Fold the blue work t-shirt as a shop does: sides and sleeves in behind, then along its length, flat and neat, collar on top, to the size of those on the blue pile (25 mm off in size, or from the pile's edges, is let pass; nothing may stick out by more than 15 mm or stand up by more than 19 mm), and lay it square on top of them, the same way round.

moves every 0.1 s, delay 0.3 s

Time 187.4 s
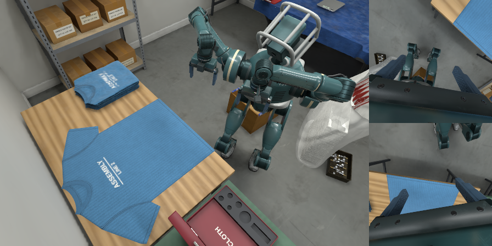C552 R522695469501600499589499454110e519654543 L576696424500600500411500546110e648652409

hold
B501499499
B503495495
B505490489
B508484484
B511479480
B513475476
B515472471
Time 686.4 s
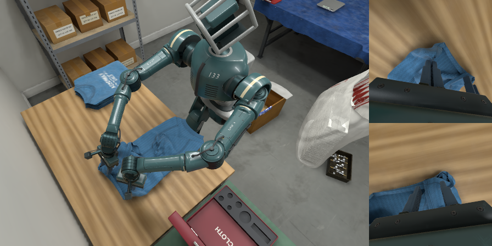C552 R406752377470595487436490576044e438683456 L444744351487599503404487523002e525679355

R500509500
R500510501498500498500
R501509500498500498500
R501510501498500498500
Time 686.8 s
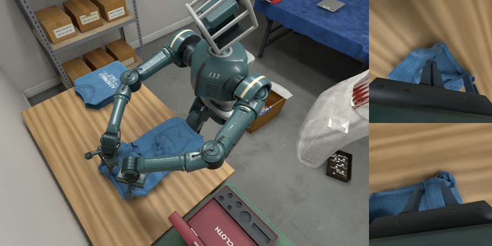C552 R406753377471595487436491576044e438683456 L444744351487599504404487523002e525679355

R501510500498500498500
R500509500498500498500
R500509501498500499500
R500506501
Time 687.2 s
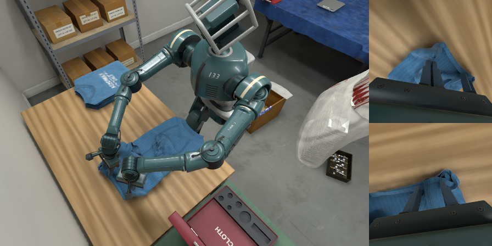C552 R407757378473595484435495576044e438686457 L444744351487599504404487523002e525679355

hold
hold
hold
hold
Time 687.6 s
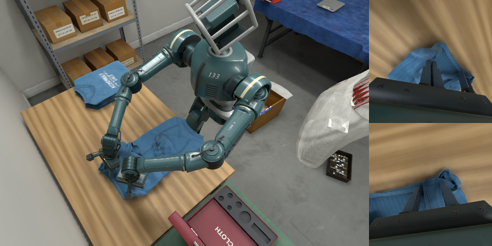C552 R407760378475595482435497576044e438688458 L444744351487599504404487523002e525679355

R501500500499500499496
R501500499499500499492
hold
R501500499500500500496
R501500499
R501500499500500500496
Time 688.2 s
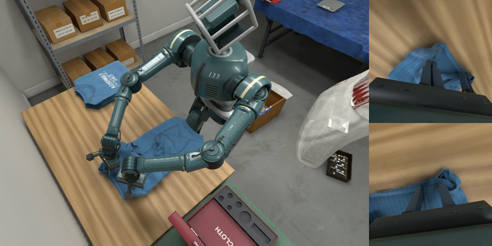C552 R407760378475595481435499576036e437688459 L444744351487599504404487523002e525679355

hold
R501500499500500500496
hold
R501500499500500500496
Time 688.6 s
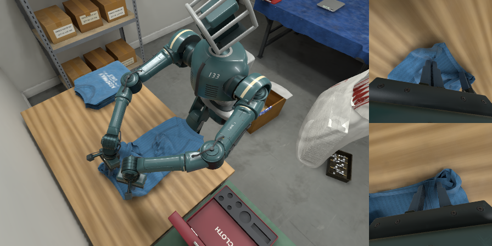C552 R407760377475595481435499576028e438688458 L444744351487599504404487523002e525679355

hold
R501501499500500500496
hold
R501500499500500500496
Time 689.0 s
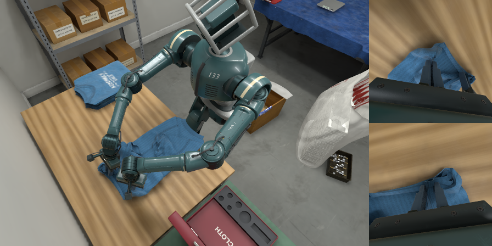C552 R408760377475595481435499576020e438688458 L444744351487599504404487523002e525679355

hold
R500500499500500500494
R501500499500500500494
R502500498
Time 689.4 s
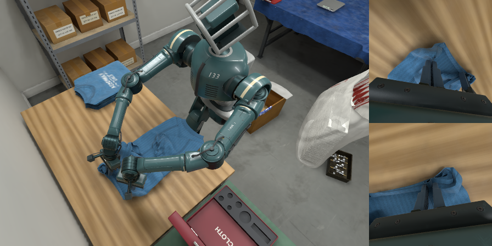C552 R408761376475595481435499576012e438688458 L444744351487599504404487523002e525679355

hold
hold
hold
hold
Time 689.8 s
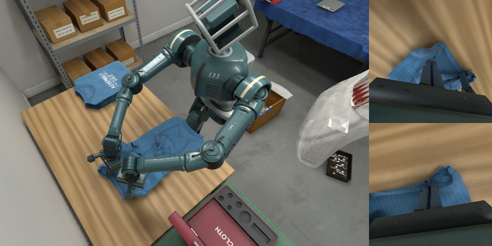C552 R408761376475595481435499576004e439688457 L444744351487599504404487523002e525679355

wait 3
R500498501 L500500499500500501500
R500496501500500499500
R499495501
R499495501
R500495501499500500500
R500495502499500499500
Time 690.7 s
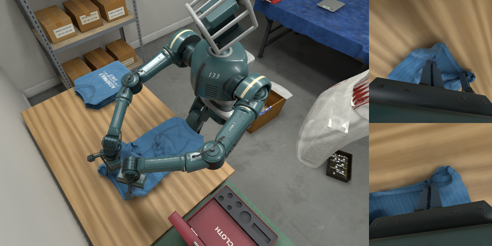C552 R408760376476595481435499576004e438687457 L444744351486599504404486523002e525679355

R497491505497499497500 L500499498499501501500
R494486508496499496500 L500497497500502502500
R492483510495499496500 L500496496501503503500
R493483510495498495500 L501497496501503503500
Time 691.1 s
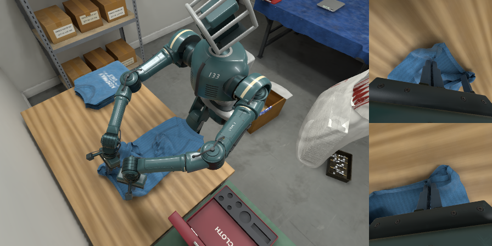C552 R408758377477595480435500576004e437686459 L444744351486599504404486523002e525679355

R493484510495498495500 L502498496500502502500
R493485511495499495500 L501497496500502502500
R493484511495499495500 L500496496501502502500
R492484511495499495500 L500497495501502503500
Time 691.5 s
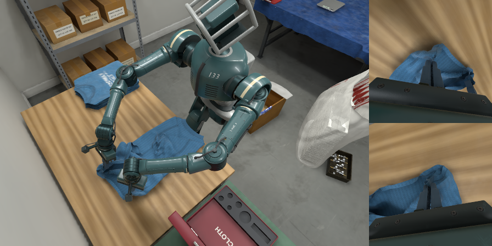C552 R405751381483595473434510575004e431684467 L444742349483598505405482527002e527679353

R490487511494499495500 L502496493501503504500
R489491513494499495500 L503495491501503504500
R488492514494499494500 L504494490501502504500
R488492514494498494500 L504494489502502504500
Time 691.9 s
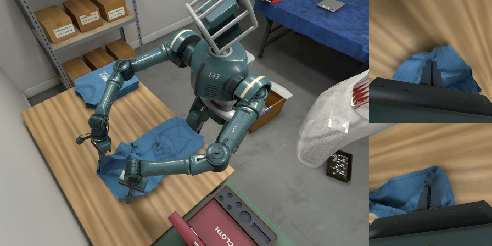C552 R402744385490593466434520573004e427682476 L444741347480598506407479529002e529679352

R488491514494498494500 L503493489502503505500
R489491514494499494500 L503493489501502505500
R488491514494499495500 L504494489501502504500
R489492513495499495500 L503494490502502504500
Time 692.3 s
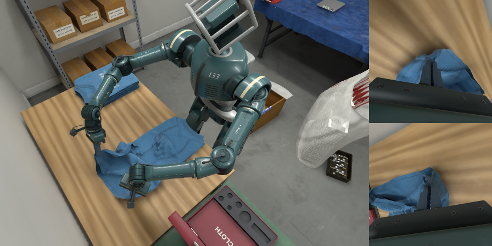C552 R397740391499590457435532569004e424683485 L446739343474596509409473532002e533679349

R493495508497499496500 L502496493
hold
L500500500
hold
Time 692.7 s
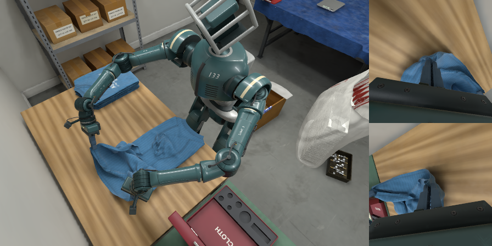C552 R392737397506586449437543565004e423684492 L447736339468594512412466534002e537679347

hold
hold
hold
hold
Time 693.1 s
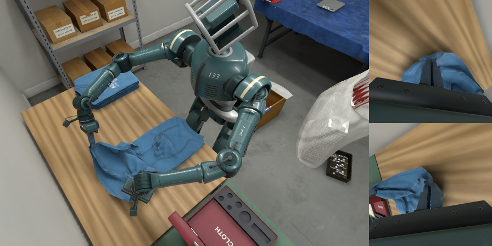C552 R392736398508585449437544564004e423685492 L447736338468594512413466534002e538679347

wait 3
R499499501 L500500499500501501500
R497499502499500500500 L501499497
R496499503 L502498495500501501500
R496499503498501499500 L503498494
R496498503 L503499494501501501500
R496499503 L502499495
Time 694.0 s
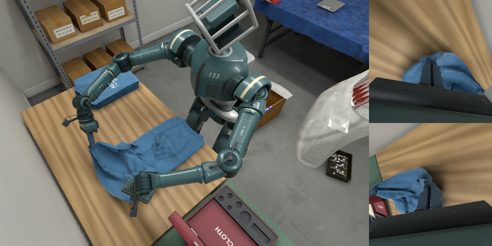C552 R391736398508585448437545564004e423685493 L447735337467594513413465535002e538679347

R496499503499500500500 L502499495500501501500
R496498503498500499500 L502498495500501502500
R496498503 L502498495
R496499502499500499500 L502499496501500501500
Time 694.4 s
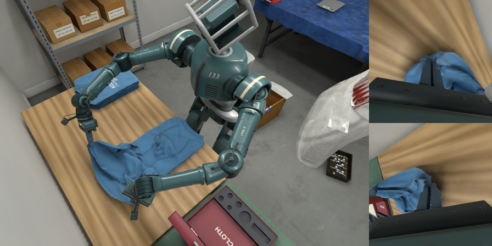C552 R389735400508584447438546564004e423685494 L448735335466593514414463536002e539680346

R496499502 L502499495501501501500
R497499503499500500500 L502499495
R496498503498500500500 L503499495500501501500
R496498503 L503498495
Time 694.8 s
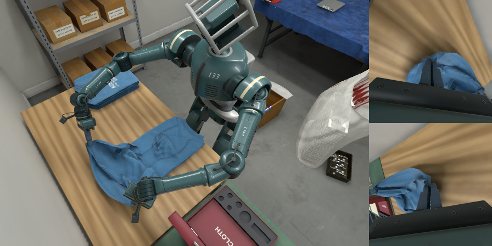C552 R387735401509583445439548563004e423685495 L449734333464592515415461536002e540680346

R496498503499501499500 L502498495501501501500
R496498502499501499500 L502498495
R496499503498500499500 L502499495500501501500
R496499503 L502499495500501502500
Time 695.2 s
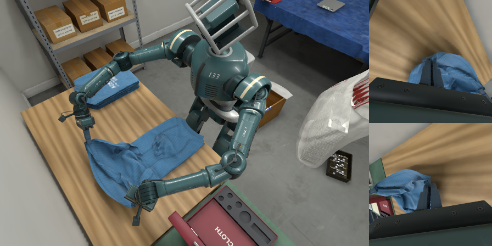C552 R386734402509582443439550562004e423685496 L450733331464592516416460537002e541680345

R496499503499500500500 L502499495
R497498502499501500500 L502498495501500501500
R498499501499501499500 L502498497
R499499500
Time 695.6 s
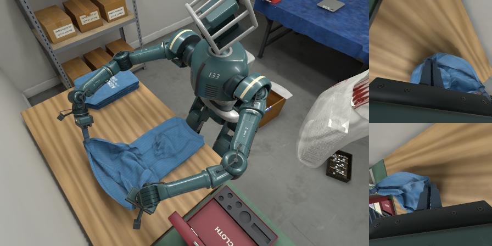C552 R384734403510581442440552561004e423686497 L451733329462591517418458538002e542680345

R500500500
hold
hold
hold
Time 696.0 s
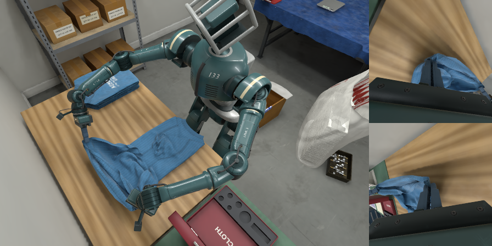C552 R383733404510580441441553561004e423686497 L452732327461591518418458538002e542680345

hold
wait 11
R498499501 L500500498500500501500
R497499502 L501500496
R496499502499499499500 L501499494501499501500
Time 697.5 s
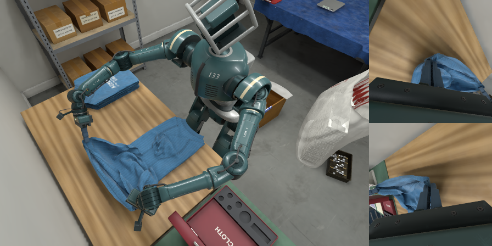C552 R383733404510580441441553561004e423686497 L452732327461591518418458538002e542680345

R495499502 L501498494501498501500
R495499503499500499500 L501499495500498502500
R495498503 L502499494
R495498503499500500500 L502499494501499501500
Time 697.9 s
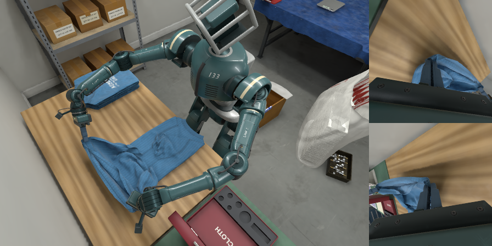C552 R382733405511579440441554560004e423686497 L452732326460590518418456537002e543680345

R495498502499500499500 L501498494501498501500
R495499503 L501499494500498502500
R497499502 L501499495
hold
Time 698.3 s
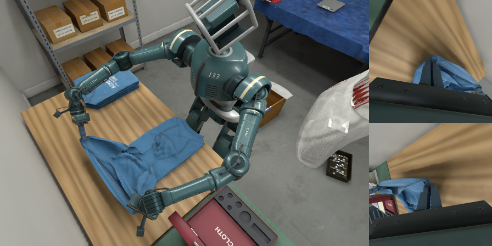C552 R380732406511578439441555560004e423686496 L452732323458589518418454535002e544680344

hold
R499500501
hold
hold
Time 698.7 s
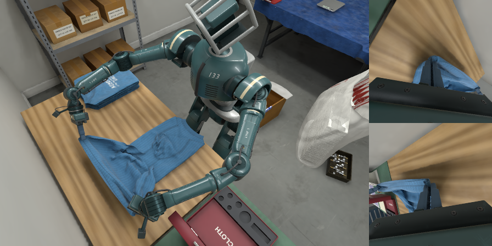C552 R379732406512578439442555560004e423685496 L453731322456588517418453534002e544680344

hold
R499500500 L500499499
hold
hold
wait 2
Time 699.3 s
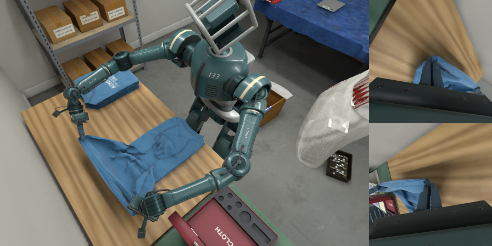C552 R379732407512578439442555560004e423685496 L453731322457588517418453534002e544680344

R507491506501499499500 L507491506500502499500
R515483512503498499500 L513483512500504499500
R519479515504497499500 L517478515500506499500
R519480514504497498500 L517479516500506499500
R518480513504497497500 L516480515500506498500
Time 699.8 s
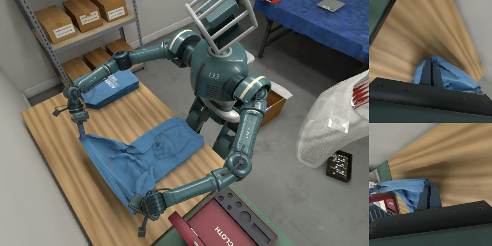C552 R380730408513579440442555560004e422685497 L454729323458589518419454535002e545680344

R518480514504497498500 L516480515500506498500
R519481516503497498500 L518481516500506499500
R520482517503497497500 L519482517500505500500
R521483518503497497500 L520482518500505500500
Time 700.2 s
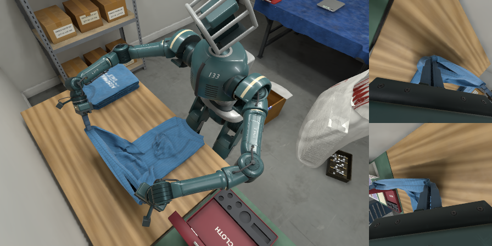C552 R389721414518582445441554560004e421681505 L462720330461590521421456542002e554676341

R521483518503497497500 L520482517500505500500
R520483518503498497500 L520482517500505500500
R520485518503498497500 L520485517501505500500
R518497516503497497500 L518497516501504500500
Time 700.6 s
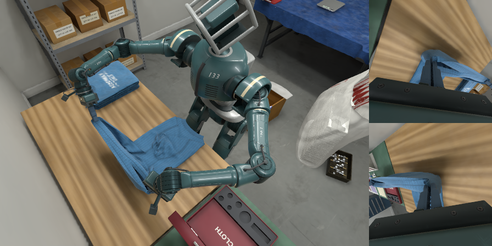C552 R397713421523583449440553560004e422678513 L470712338463590523424456548002e562673339

R516509514 L516509514500503500500e517501500
R515516513502498498500 L515515513500503499500e515501500
R515516514502498497500e504504515 L515515513500504499500
R515517514502498497500e504503514 L515516513500504500500
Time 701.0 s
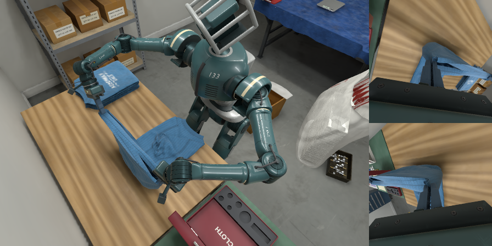C552 R406709428527584453441553560004e423676520 L478709345464590526427456553002e570672338

R514513512502498498500e504500513 L515514512500503500500
R509509508 L510509508
hold
R500501500
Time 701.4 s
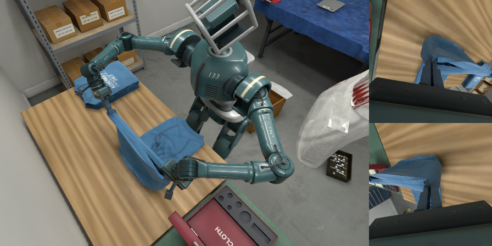C552 R412716434531584456441554560004e424677526 L485715350466590528430456556002e577673338

hold
hold
hold
hold
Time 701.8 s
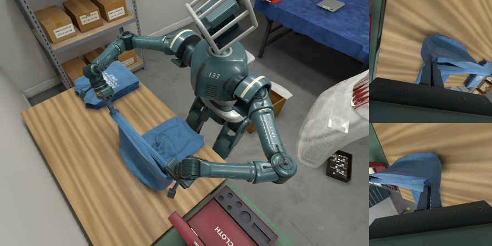C552 R414718435532584457441553560004e425677528 L487717352467590528430456557002e579674339

hold
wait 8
R501510501 L500511500
R502521501 L501522500500501501500
R502527501 L502527501
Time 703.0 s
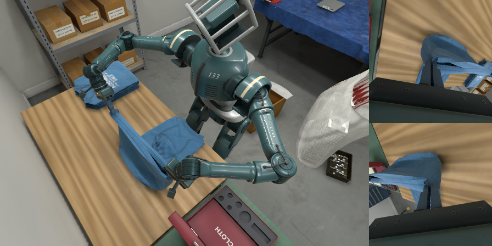C552 R414718435532584457441553560004e425677528 L487717352466590528430456557002e579674339

R500526500500501501500 L501526500
R495521497499502502500 L496522496499498500500
R490517492498502502500 L490518492499496500500
R488515489498502502500 L488515490500496500500
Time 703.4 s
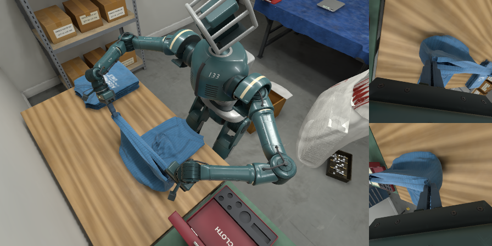C552 R414725435533584457441553560004e425680528 L487724352466590529431456557002e580676339

R488515489498502502500 L488515490500496500500
R488515489498502502500 L488515489500495500500
R487515489497502503500 L488515489500495500500
R486515488 L487516488500496500500
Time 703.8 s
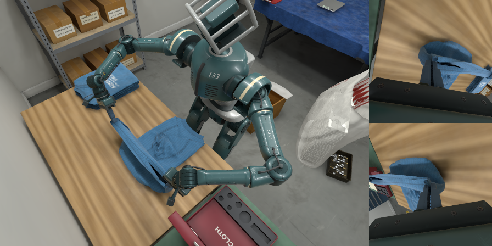C552 R411733432529584455441553561004e425683526 L484733349465590527429456555002e577680339

R485515487498502502500 L485516487500497500500
R484516486498502502500 L484516486500497500500
R484517487498502502500 L485517487499496500500
R484516486498502502500 L485517487499496501500
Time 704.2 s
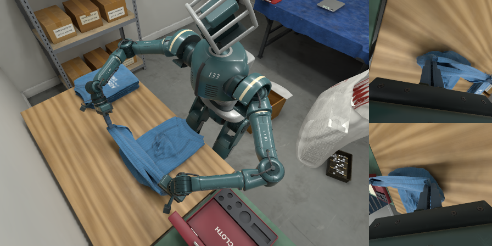C552 R406740428525584451441553560004e425686522 L478739344463590525425456550002e572683339

R484516486 L485516487500497501500
R484516486498501502500 L484516486500497500500
R484516486498502502500 L484516486500497500500
R484516487498502502500 L485516487500497500500
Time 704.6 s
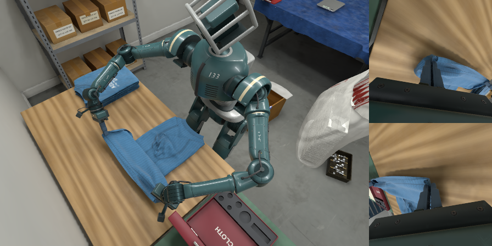C552 R399747422522583448441553561004e424690515 L471746338462590522423456546002e565686340

R484515486498502502500 L485516487500496500500
R483516486498502502500 L485517486499496500500
R484515487 L486516487499497500500
R491509492499501501500 L491510492
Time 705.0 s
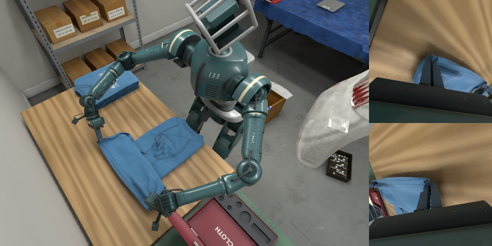C552 R392754416519582446441553561004e424694506 L464753333461590521421456543002e556690343

R497502497 L497503497500499500500
R500500501 L500499500
hold
hold
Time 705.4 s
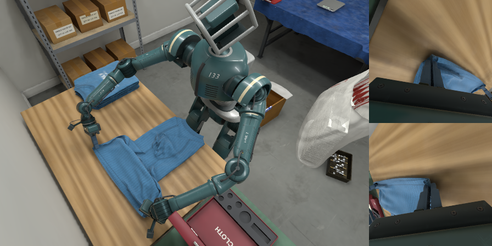C552 R386760411516581444441553560004e426696496 L459760328461590519420456540002e547693346

hold
hold
hold
hold
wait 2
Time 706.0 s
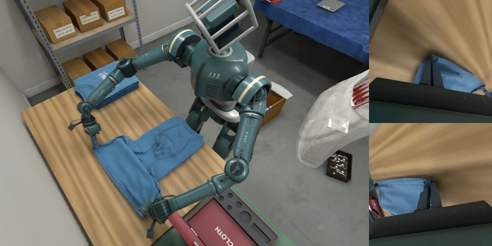C552 R386760411516581444441553561004e426697497 L459759328460590519419456539002e547693346

hold
L497490502499496499500
L495480504497491498500
L493477506496490497500
L493480508497491497500
L490481510497491497500
L489483511497491497500
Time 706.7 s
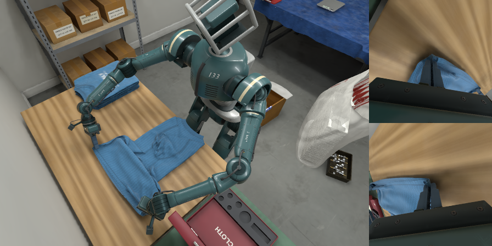C552 R386760411516581444441553561004e426697497 L457754329461591513416459534002e548690345

L488484513497491497500
L487487514497491496500
L486489516497491496500
L485491517497491496500
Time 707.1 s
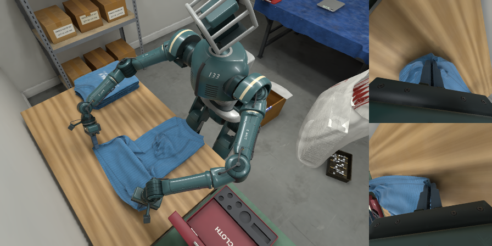C552 R386760411516581444441553561004e426697497 L453746333464593504410464524002e546685344

L485493517498491497500
L485496517498491497500e477492510
L484499518498492496500
L483500518497492496500
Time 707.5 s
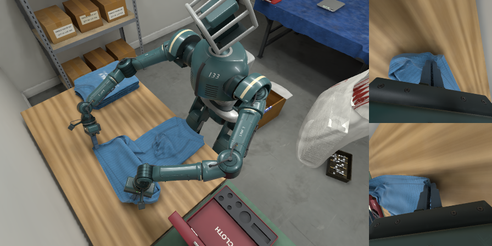C552 R386760411516581444441553561004e426697497 L447742340469595495406470513002e539681346

L484504518497491496500
L485506517498491496500
L486509517498491496500
L487511516498491496500
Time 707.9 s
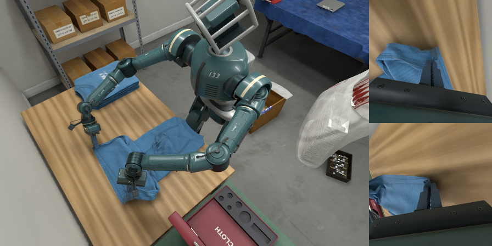C552 R386760411516581444441553561004e426696496 L440741348475596488403475502002e529678352

L487513515498492496500
L488516513498492496500
L490518512499492496500
L491518510499491496500
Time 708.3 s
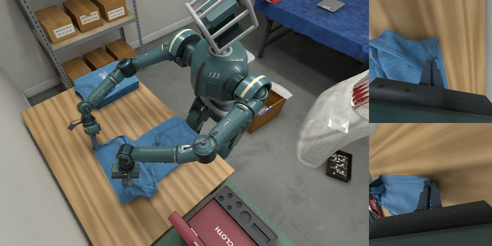C552 R386760411516581444441553561004e426696496 L434745355483597482402481489002e518679361

L493520508499491496500
L494520507498492496500
L497513504
hold
